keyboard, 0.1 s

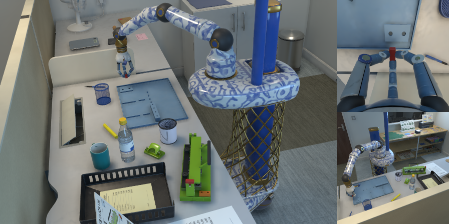R -315 1017 2022, 1 100 0, -96 1 28, 13, tips 0 -15 146, 12 7 146, -13 7 146. Base. Camera 1106, -3 54 84, 100 6 0

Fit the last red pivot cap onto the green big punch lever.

> d11 r4 s18 q2 x13
